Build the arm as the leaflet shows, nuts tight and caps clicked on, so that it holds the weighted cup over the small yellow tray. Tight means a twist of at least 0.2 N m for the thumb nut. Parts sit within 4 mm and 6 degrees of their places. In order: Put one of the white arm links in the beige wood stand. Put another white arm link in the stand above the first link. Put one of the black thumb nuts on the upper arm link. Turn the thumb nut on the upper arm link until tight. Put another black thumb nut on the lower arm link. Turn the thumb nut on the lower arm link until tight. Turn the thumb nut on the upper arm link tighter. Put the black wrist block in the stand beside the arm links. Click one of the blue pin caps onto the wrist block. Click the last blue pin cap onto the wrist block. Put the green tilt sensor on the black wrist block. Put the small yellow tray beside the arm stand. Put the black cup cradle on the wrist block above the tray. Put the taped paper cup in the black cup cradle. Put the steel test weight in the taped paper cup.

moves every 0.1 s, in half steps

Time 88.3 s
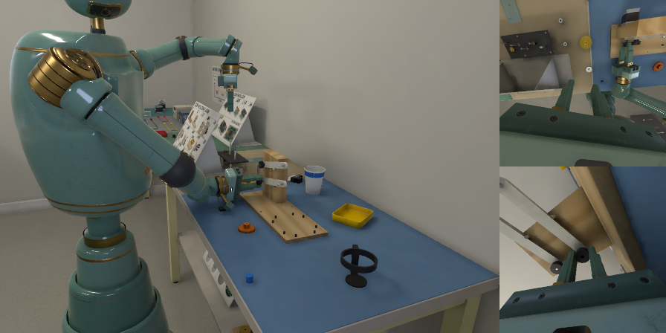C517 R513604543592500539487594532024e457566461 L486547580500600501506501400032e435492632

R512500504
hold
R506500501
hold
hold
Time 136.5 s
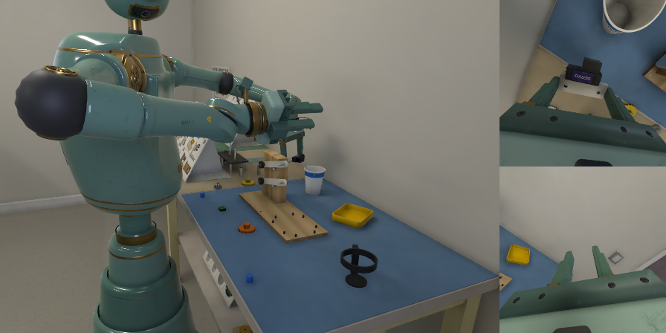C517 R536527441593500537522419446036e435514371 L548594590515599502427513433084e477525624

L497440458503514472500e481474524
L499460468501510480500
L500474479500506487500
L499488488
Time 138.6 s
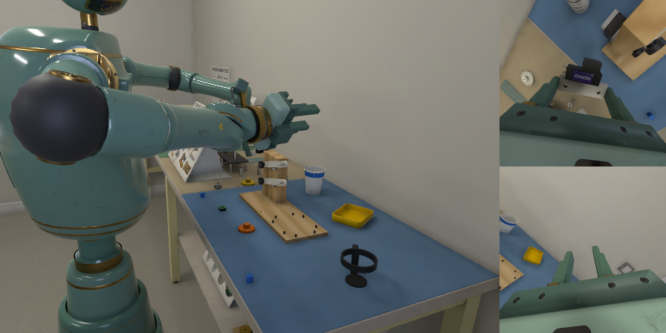C517 R532527435581500558534419453036e452514343 L509583574531595509442526423084e427521600

B482470530
B485474525
B488480520
B492486514
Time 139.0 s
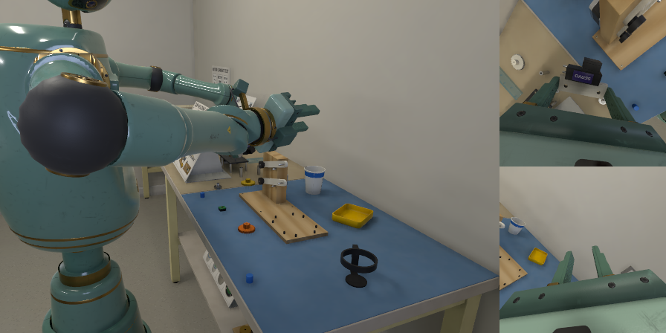C517 R531527433576500564538419456036e459514335 L497583570530595512449526418084e413521590

B495492507
hold
hold
hold
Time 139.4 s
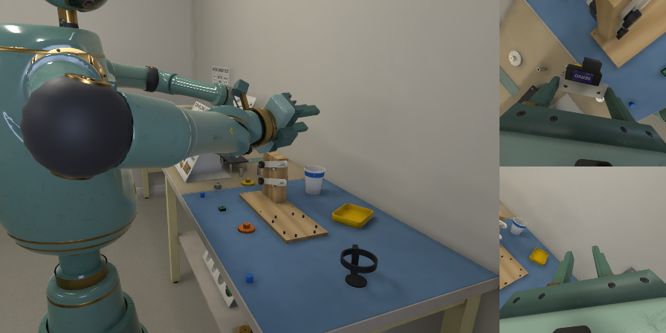C517 R531527433576500565538419456036e460514333 L495583569529595512450526418084e411521587

hold
hold
hold
hold
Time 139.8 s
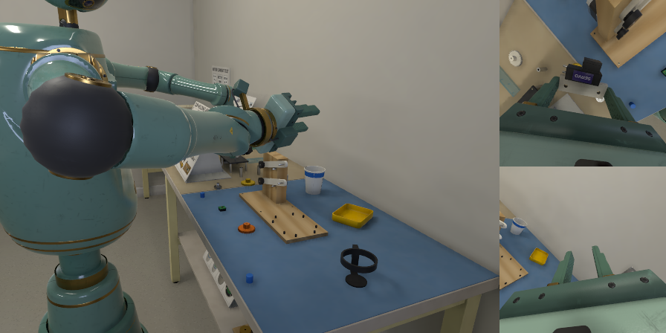C517 R531527433576500565538419456036e460514333 L495583569529595512450526418084e411521588

L505480482505504491500
L511462458512510481500
L515450429520516470500
L520446407528520460500
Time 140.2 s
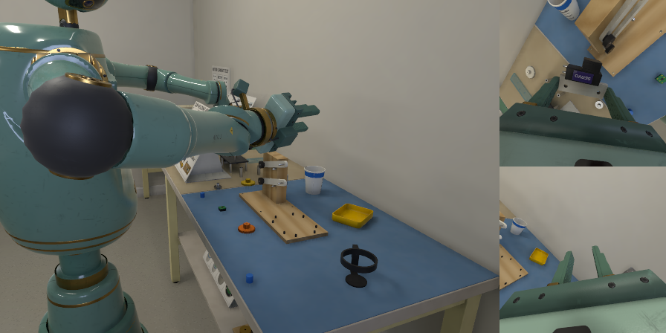C517 R531527433576500565538419456036e460514333 L498575558547586519449544426084e412520588

L527456394531520458500
L530474387533518459500
L530492384536518458500
L525504384539516457500
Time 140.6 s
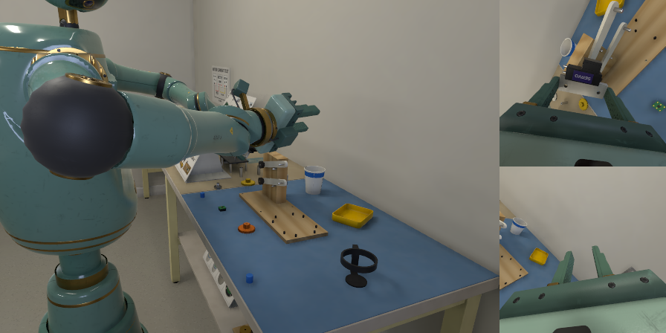C517 R531527433576501565538419456036e460514333 L504571533574560531459576449084e424526580

L521522387540514455500e574574417
L519538392541512456500e564582405
L523552401543510457500e552584394
L532558413544508460500e543576389
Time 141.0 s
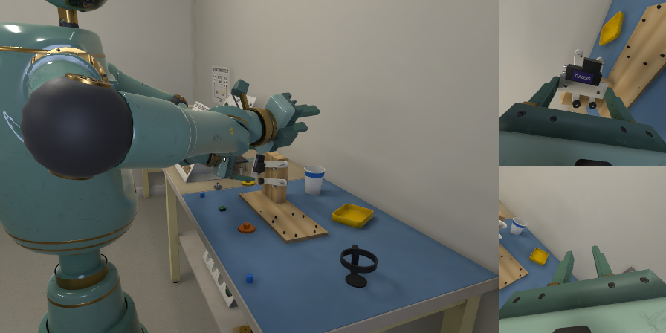C517 R531527433576501565538419456036e460514333 L509580510590522537485597479084e438543559

L548544444539506464500e534544405
L559526479531504471500e528516431
L553512503519502485500e520496463
L536504512e514488487
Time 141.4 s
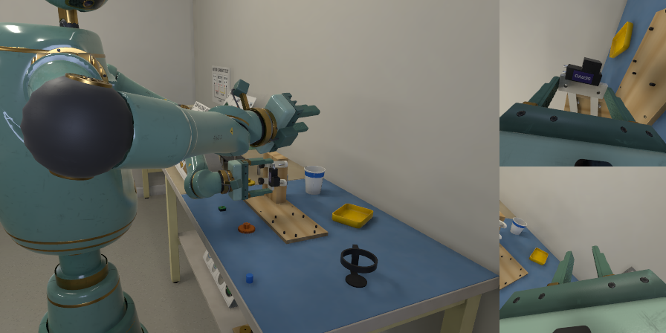C517 R531527433576501565538419456036e460514333 L520585505593499537502600498084e444549543

L519500512
L505502507
hold
hold
L501500503
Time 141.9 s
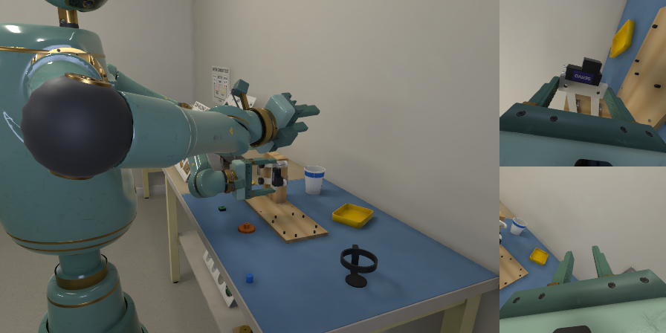C517 R531527433576500565538419456036e460514333 L522585506593499537502600498084e445548543

hold
hold
hold
L504498502
L508498506498502499500
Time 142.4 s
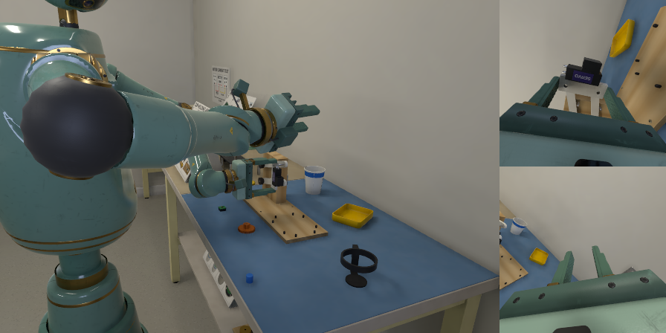C517 R531527433576500565538419456036e460514333 L522585506593499537501600498084e445547543

L512498507
L512498507
L512498504
L513498505
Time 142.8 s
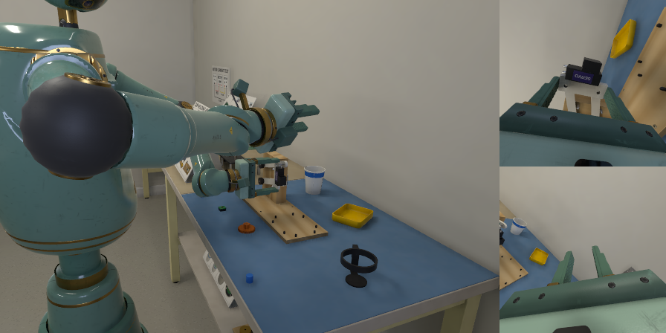C517 R531527433576500565538419456036e460514333 L524585507593499536502600498084e446546543

hold
hold
hold
L497500501
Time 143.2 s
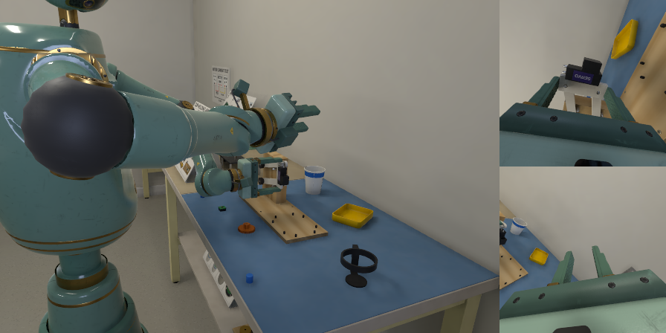C517 R531527433576500565538419456036e460514333 L526585508593499536502600497084e446546543

L499500502
L505500503
L511500506
L512500507
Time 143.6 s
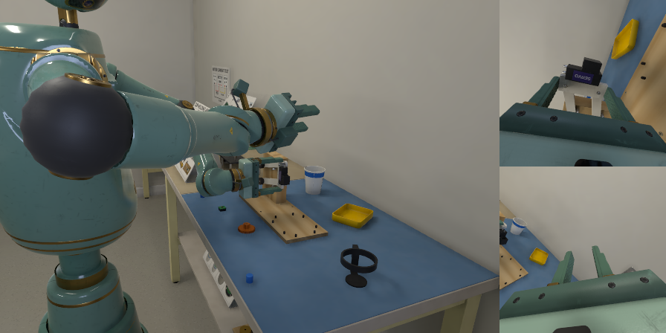C517 R531527433576500565538419456036e460514333 L527585508593499536502600497084e447545543

L512500507
hold
hold
hold
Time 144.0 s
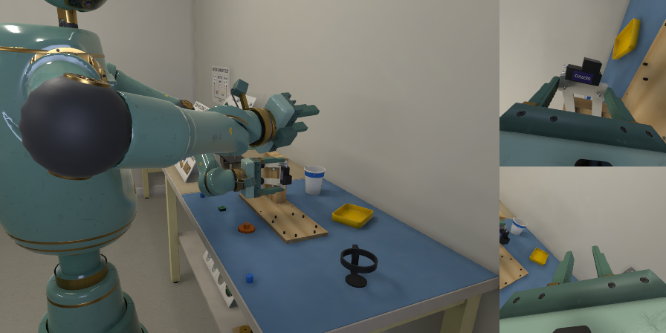C517 R531527433576500565538419456036e460514333 L528585509593499536502600498084e447545542

L504500505500500500515
hold
L502500501
hold
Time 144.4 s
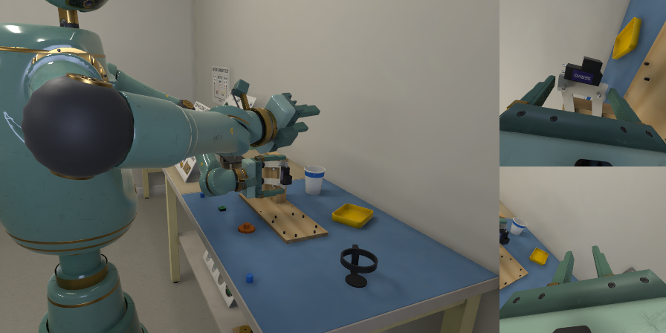C517 R531527433576501565538419456036e460514333 L529585510593499536502600498099e447545542

R498498499501500503500 L495498497
R500500500500500518500 L473498490e497502505
R501502498497502535500 L455500483
R497504496499506549500e505418507 L457498484
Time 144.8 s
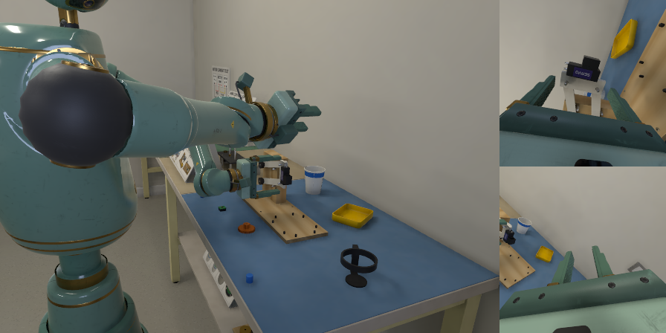C517 R532527432575511565549424456036e460510333 L524585507593499536502600497099e446546543

R494506499498508560500 L465498488
R492512502496512568500 L477498492500500500500
R494514499495518574500 L488500496
R493510496494520562500
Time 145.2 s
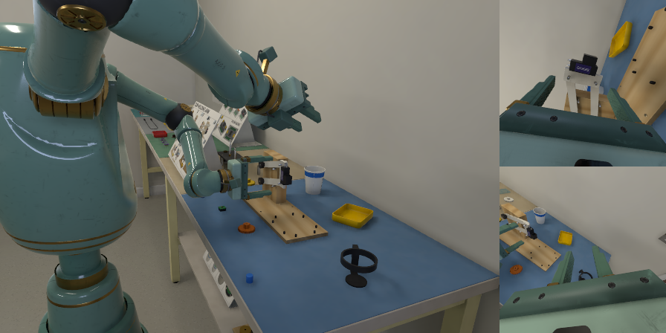C517 R531530432566548557575455452036e461476344 L519585505593500536501600497099e444548544

R495502497496514538500e489394576
R497502496496508520500
R498504495497506514500
R497502496498506512500
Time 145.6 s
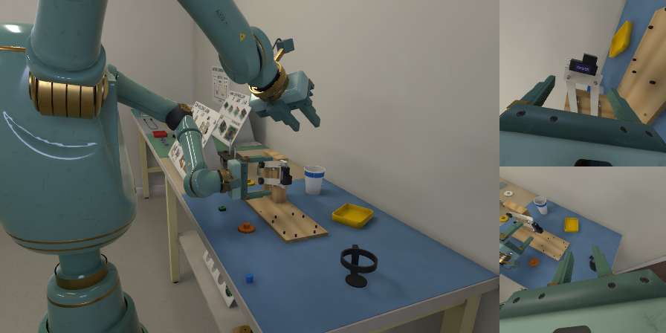C517 R531531431559563551579470446036e459458357 L519585505593499536502600498099e444548544

R496502500497506514500e491462543
R496502500497506514500
R497502496498508512500e493468544
R497502496498508512500e496476534
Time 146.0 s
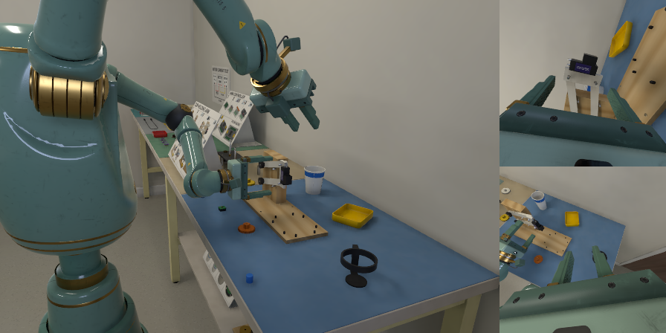C517 R531531431555570546578477442036e458451366 L519585506593499536502600497099e444548545

R498502499498506512500e503498506 L498500499
R498502499498506512500e514530465
R493506496495512522500e524548447
R481516488488528544500e535544469
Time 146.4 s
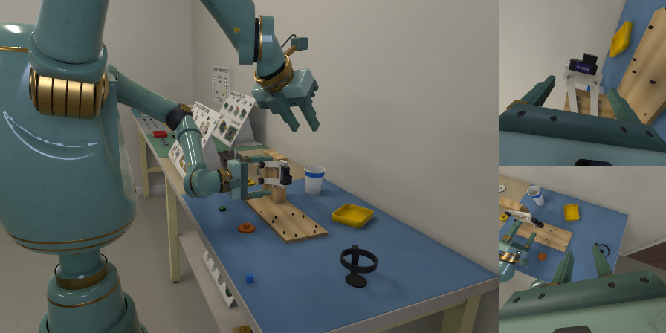C517 R530532431549577541577485438036e460455362 L519585505593499536502600497099e444548544

R465526484482540560500e540528501
R447536481477546565500e542516522
R436544475474548558500e540510528
R434546472472544549500e537510529
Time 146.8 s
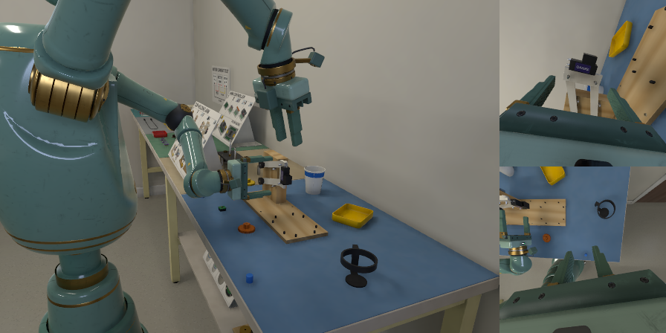C517 R520540426518597516555503416036e469459364 L519585506593499536502600497099e444548544

R442540474476536537500e532512521
R457526482482526525500e523514512
R476514490488514514500e515512506
R489506494494506506500e508508502
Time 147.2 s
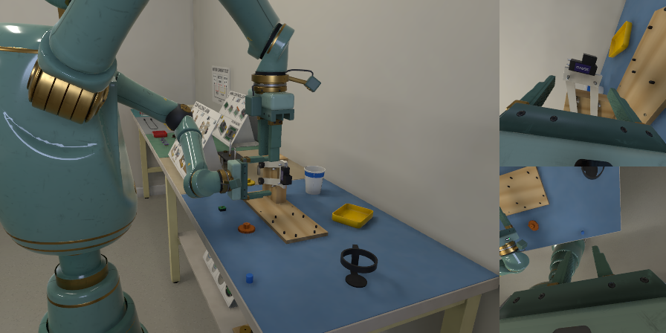C517 R511546422500600500537500407036e474462367 L519585505593499536502600497099e444549545

hold
hold
hold
L473502499495500513500
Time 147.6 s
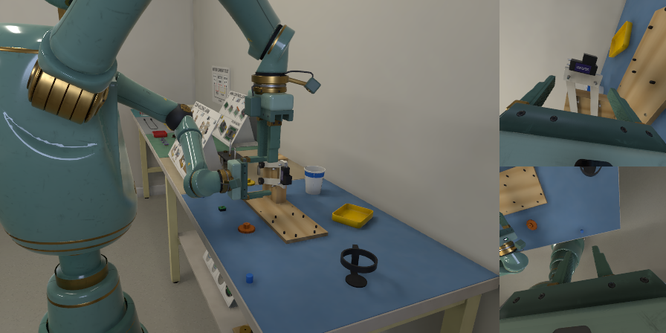C517 R511547422499600500536500407036e474462367 L518585505593501536500600497099e444548545

L446504503489500528484
L426504529481498549500e473474572
L415504554474498566483e464448598
L409508574472500574500e448430611
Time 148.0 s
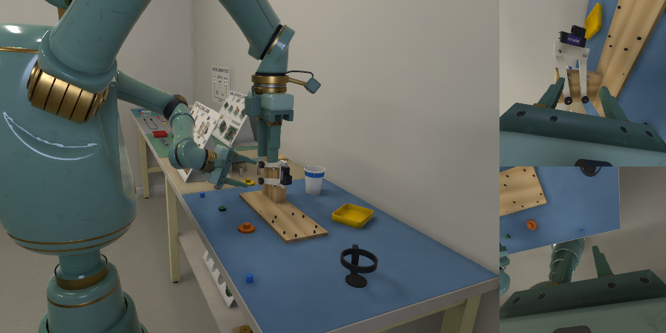C517 R511547422499600500536500407036e474462367 L501586513584543533461590482066e438543560

L404512583472500574484e436422609
L400512585472500574500e422418601
L398514586472498574486e410426588
L400514583471498575500e411432570
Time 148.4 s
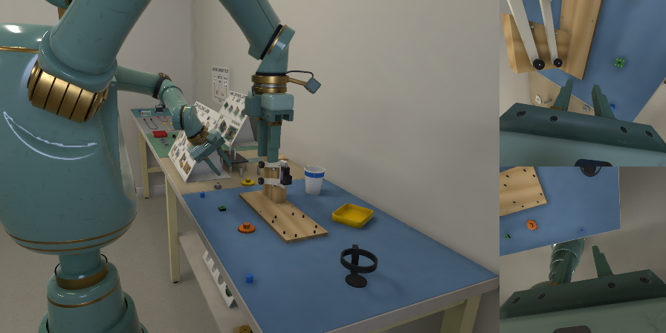C517 R511547422499600500536500407036e474462367 L480589532548586520421552467036e422526581

L407516573470498574500
L425532555474498566500
L446548537479500552500
L467546519486500535500
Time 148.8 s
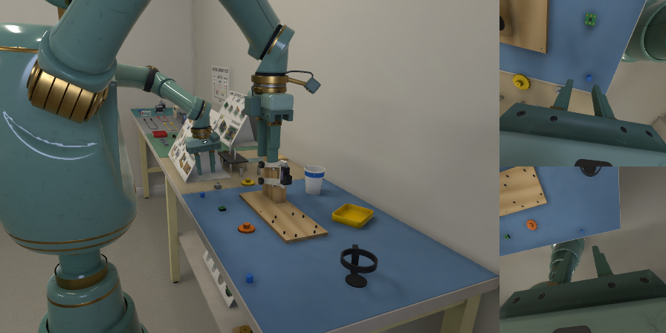C517 R511547422499600500536500407036e474462367 L466597543506600503408507461036e411521588

L485534508492498519500
L492520502498500508500
L496508500498500504500
hold
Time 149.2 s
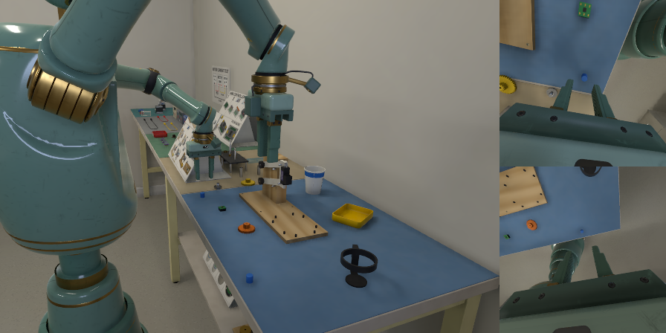C517 R511547422499600500536500407036e474462367 L465601543500600500408500461036e411523587

hold
hold
L490524506
L482550509
L486562506
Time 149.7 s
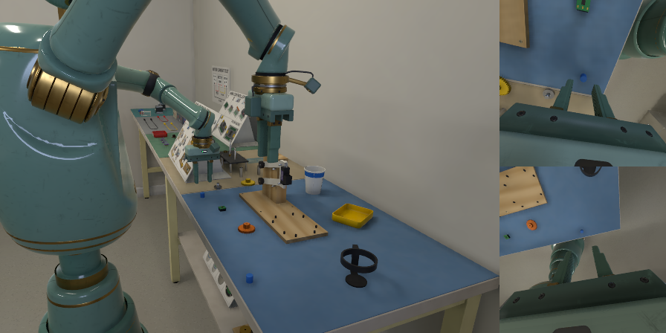C517 R511547422499600500536500407036e474462367 L463606544500600500408500461036e410525587

L495564502
L498552499
L498534499
L498516499
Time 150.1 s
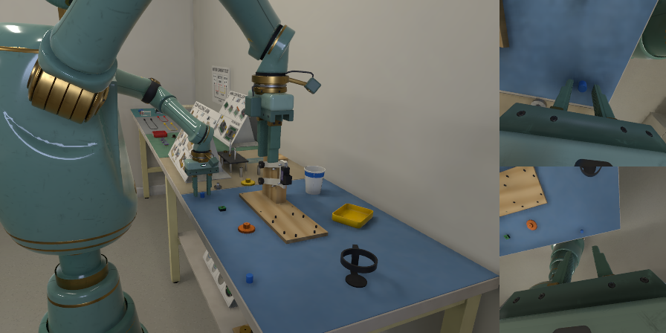C517 R511547422499600500536500407036e474462367 L462618544500600500408500461036e411532586

L498506499
hold
hold
L500498500500500500474
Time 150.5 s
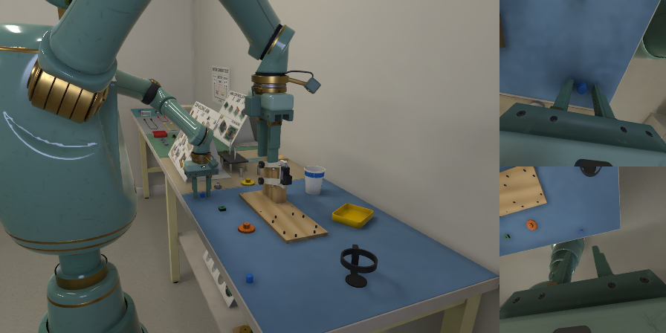C517 R511547422499600500536500407036e474462367 L462619544500600500408500461036e411532585

hold
hold
L500500500501500498493
L500500500501500498492
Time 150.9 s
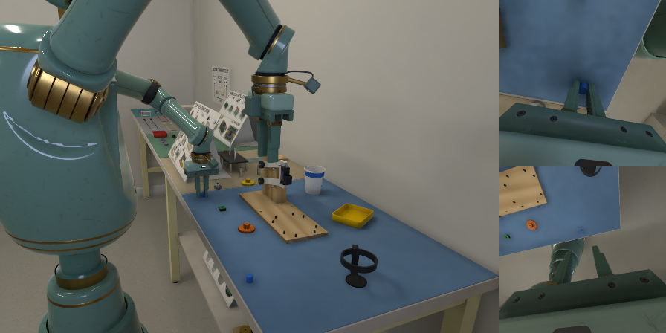C517 R511547422499600500536500407036e474462367 L462619544501600500408501461015e411532585

L498500499500500500493
hold
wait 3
L500480500
L500458500
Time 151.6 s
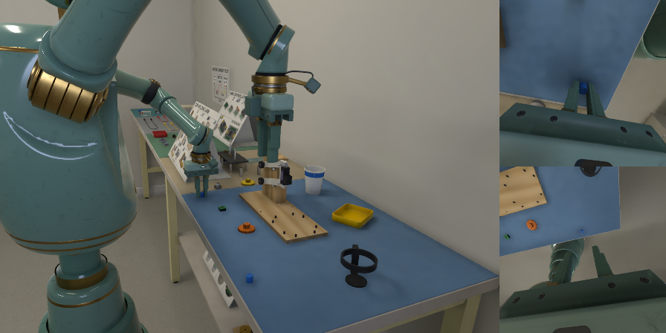C517 R511547422499600500536500407036e474462367 L462617544501600500408501461015e410531586

L499444502
L500444500
L501454498
L498470499
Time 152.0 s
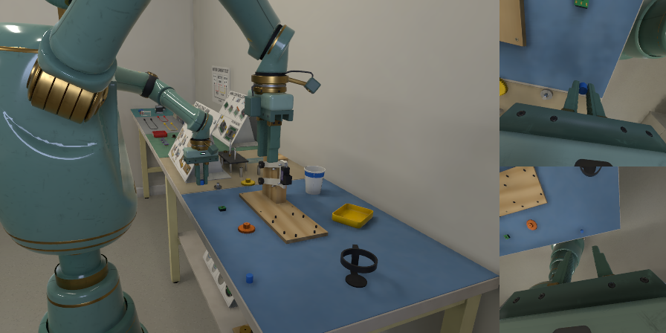C517 R511547422499600500536500407036e474462367 L462606544501600500408501461015e409526588

L498484499
L498492499
hold
hold
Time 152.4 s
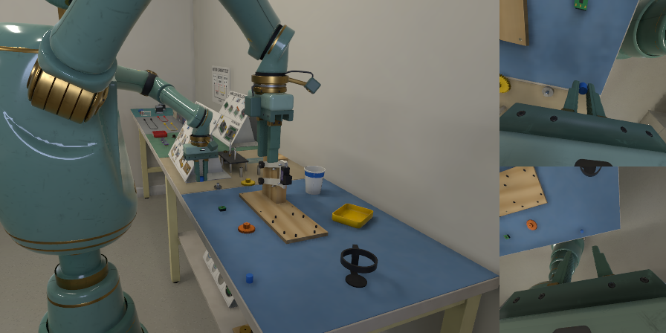C517 R511547422499600500536500407036e474462367 L462603544501600501408501461015e409524588

L500500500
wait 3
L510476494506500485500
L527456483515500467500
L556464459524500447500
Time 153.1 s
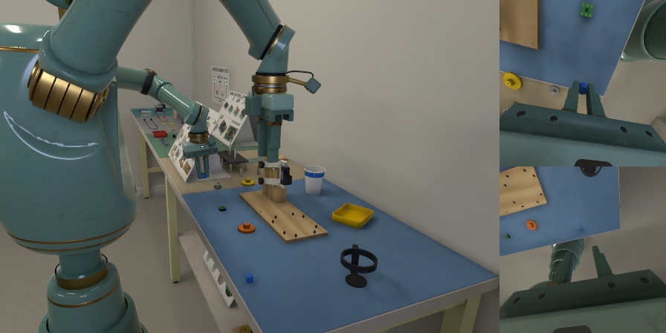C517 R511547422499600500536500407036e474462367 L465599543513599506409514461015e408523588

L582482435528500431500
L598490418530500423500e584556445
L602490409530500423500e593576423
L605488404530502423500e586590403
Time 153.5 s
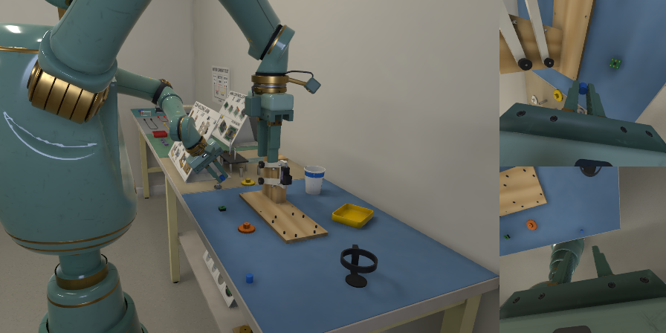C517 R511547422499600500536500407036e474462367 L485596527560576526430565470015e424534577

L603488403530502423500e573592387
L599488408530500421500e559586375
L594490416530500421500e547574373
L588490449526502434500e536540397
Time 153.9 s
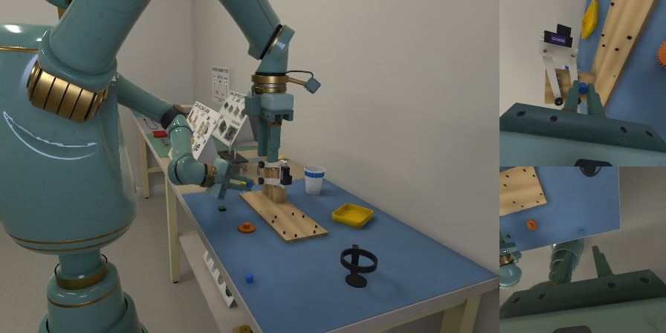C517 R511547422499600500536500407036e474462367 L507594507590523538479597489015e438552551

L581490484519504451500e530512430
L562492506510504476500e522494462
L541498513504502493500e515488485
L519498510
